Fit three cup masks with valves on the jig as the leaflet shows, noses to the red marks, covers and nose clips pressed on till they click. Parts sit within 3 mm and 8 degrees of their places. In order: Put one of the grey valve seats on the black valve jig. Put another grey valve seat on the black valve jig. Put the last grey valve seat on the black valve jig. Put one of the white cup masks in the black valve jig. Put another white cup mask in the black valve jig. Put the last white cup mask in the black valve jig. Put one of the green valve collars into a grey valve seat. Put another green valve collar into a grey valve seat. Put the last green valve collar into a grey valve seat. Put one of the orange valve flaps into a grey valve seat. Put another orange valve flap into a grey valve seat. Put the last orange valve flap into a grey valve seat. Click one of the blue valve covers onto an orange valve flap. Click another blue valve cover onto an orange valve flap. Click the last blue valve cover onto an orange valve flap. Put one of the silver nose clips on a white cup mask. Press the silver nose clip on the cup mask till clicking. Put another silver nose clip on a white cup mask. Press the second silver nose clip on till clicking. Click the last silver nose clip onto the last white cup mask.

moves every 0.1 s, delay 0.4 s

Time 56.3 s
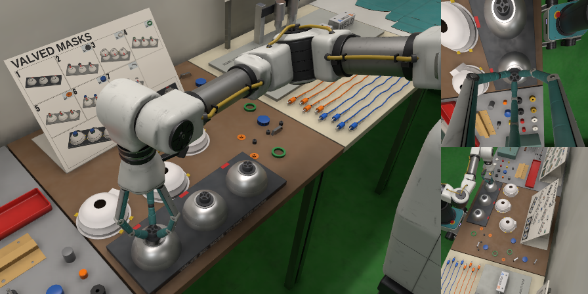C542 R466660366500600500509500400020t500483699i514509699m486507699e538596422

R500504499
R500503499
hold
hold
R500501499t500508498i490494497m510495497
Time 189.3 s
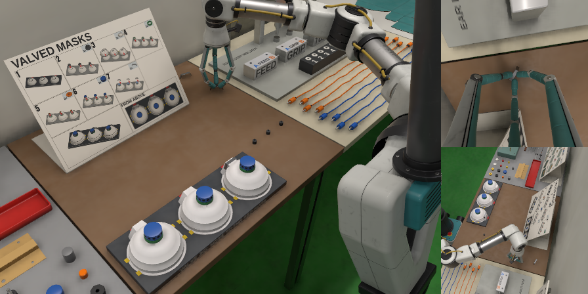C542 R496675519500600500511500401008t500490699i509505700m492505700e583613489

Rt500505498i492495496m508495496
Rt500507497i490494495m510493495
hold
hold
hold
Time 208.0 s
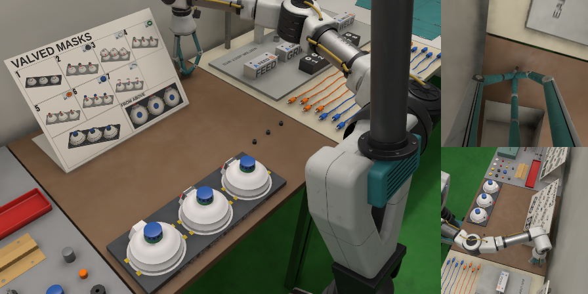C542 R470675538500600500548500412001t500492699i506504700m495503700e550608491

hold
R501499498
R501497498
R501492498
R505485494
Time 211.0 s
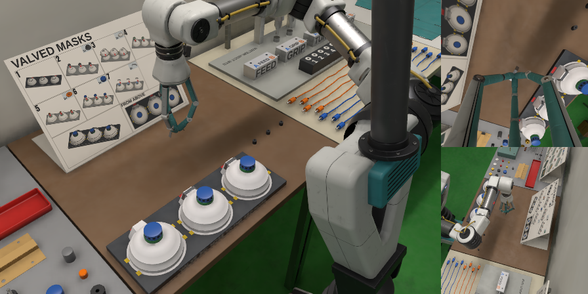C542 R471656438500600501564501423000t500493699i505503700m496503700e549590486

R484501430500496500500e461498460
R485502430499496501500e463497457
R485502432499497501500e466497456
R486503434
R487506443
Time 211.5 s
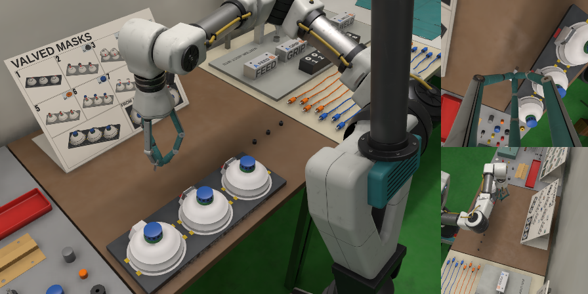C542 R465657409500600500568500426000t500493699i505503700m496503700e532587471

R490509457
R494511473
R498511488
R500510496
R501509499
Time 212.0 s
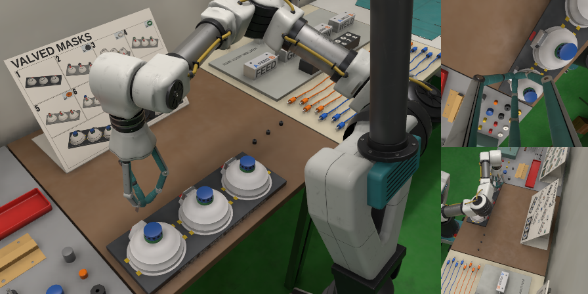C542 R459659381500600500571500429000t500493699i505503700m496503700e517586452

R501508499
R500507499
hold
R500502499
hold
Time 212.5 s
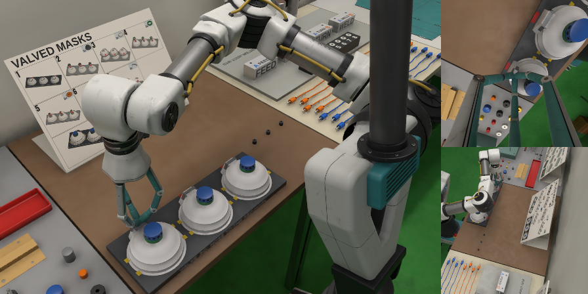C542 R458663375500600500571500429000t500493699i505503700m496503700e514589448

hold
hold
hold
hold
R501499500
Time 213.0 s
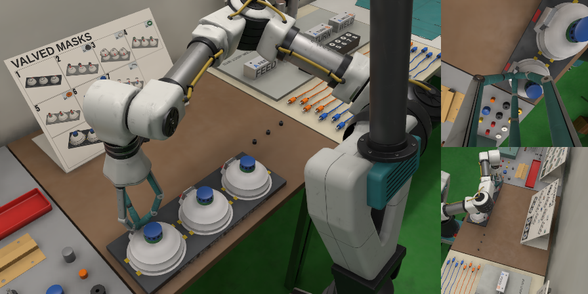C542 R457666375500600500571500429000t500493699i505503700m496503700e514590448

R501499501
hold
R500500500
hold
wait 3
R501498499t500505498i493495497m508494496
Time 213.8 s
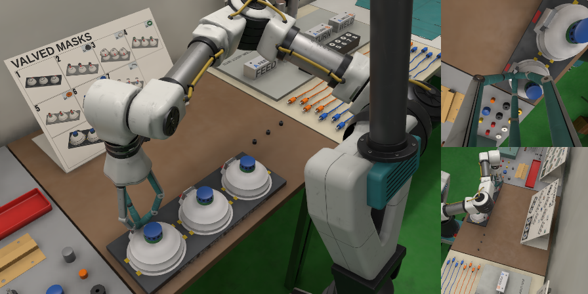C542 R457666375500600500571500429000t500493699i505503700m496503700e514590448

Rt500501499i498499498m502498498
R500497499t500496500i504502500m495502499
R500496499t500495500i506503500m493504500
R500495499e501496499
R501494499
R501493499
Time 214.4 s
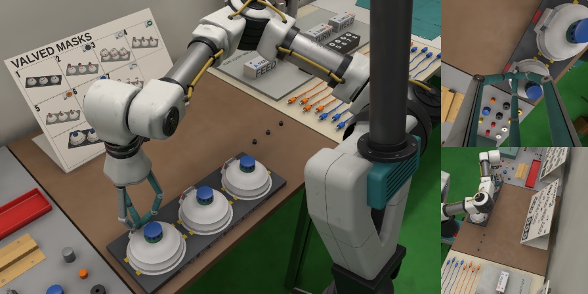C542 R457665375500600500571500429000t500492699i505503699m496503700e514590448

R501493499
hold
hold
hold
hold
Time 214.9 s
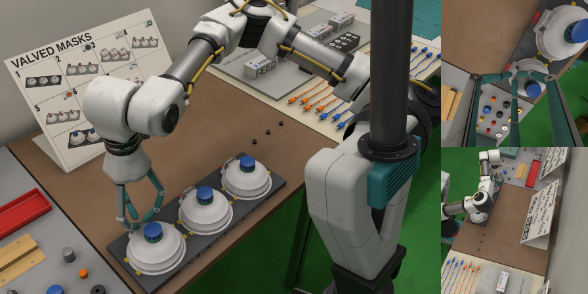C542 R457664375499600500571500429012t500487699i511506699m489506700e514588448

R496501503
R493503507
R493506507
R497507504
R500507500
R501506499501500500500
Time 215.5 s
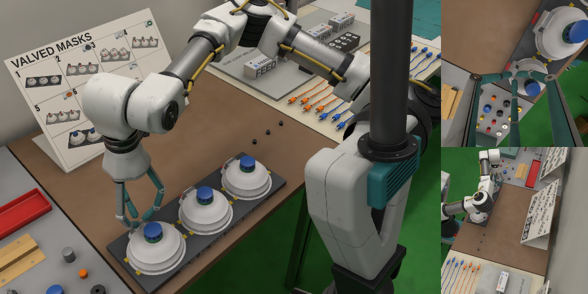C542 R457663375500600500571500429012t500487699i511506699m489506700e514588448

R500505499
R500504499
hold
hold
R501502499i499501500
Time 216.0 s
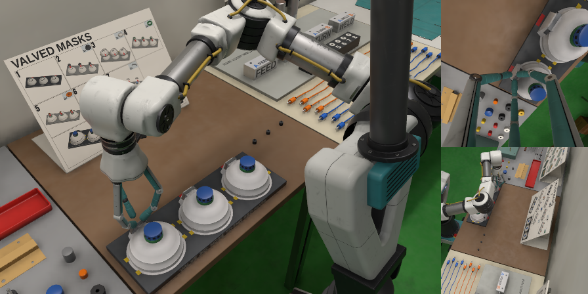C542 R456666377500600500571500429012t500487699i511506699m489506700e514590448

R501501499m500499500
R501498499
R501493498
R503487496
R504483494
R504486495
hold
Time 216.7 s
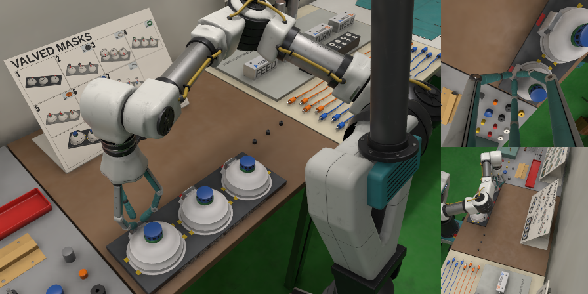C542 R456666377500600500571500429012t500487699i511506699m489506699e514590448

Rm500501500
hold
hold
R501490499t500494500i506503500m494503500e502495500
R501480499t500488500i511505500m490506500e504489499
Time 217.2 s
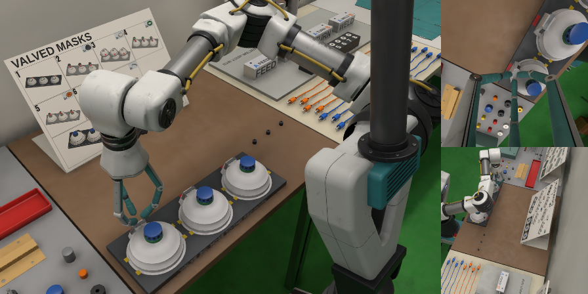C542 R457661376500600500571500429012t500487699i510507699m489506699e514588447

R503465500t500485500i514507500m486508500e507484500
R507455502t500484500i515508500m485508500e509480500
R514450506t500484500i515509500m485508500e513478505
R521449509t500489500m490506500e517476509
R527455512e519481515
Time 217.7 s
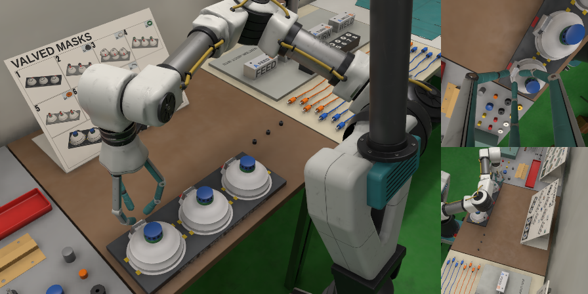C542 R457658376500600500571500429030t500478699i519511699m482511699e515586447

R529461513e521482517
R526471511
R520480509
R512489504
hold
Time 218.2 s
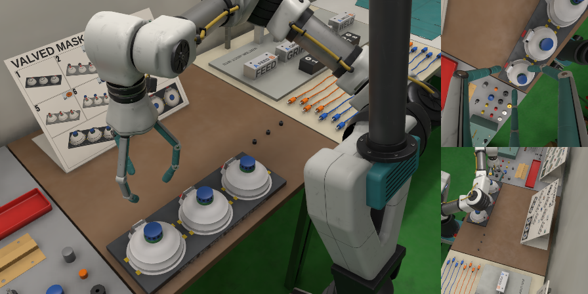C542 R464638379499600500571501429069t500459699i535520699m465521699e521577450

hold
hold
R500499499
hold
hold
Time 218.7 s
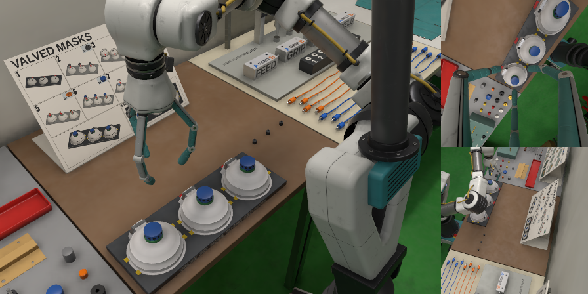C542 R471631383500600500571500429069t500459699i536521699m465521699e526573454

hold
hold
hold
hold
hold
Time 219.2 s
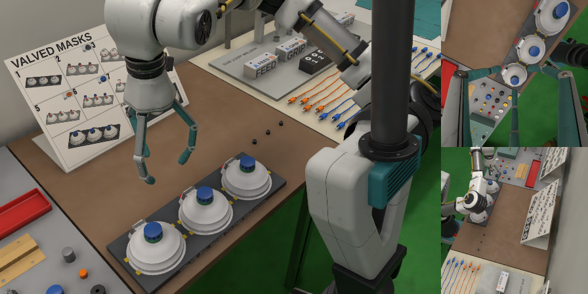C542 R471631383500600500571500429069t500459699i536521699m465521699e526573454

hold
hold
hold
hold
hold
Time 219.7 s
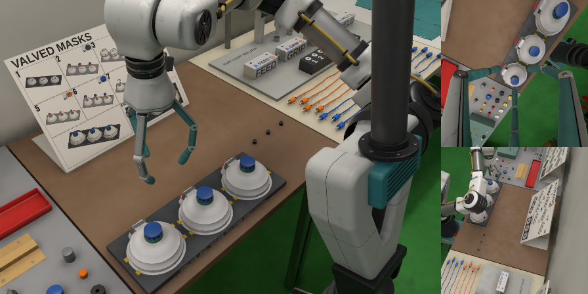C542 R471631383500600500571500429069t500459699i536521699m465521699e526573454

done
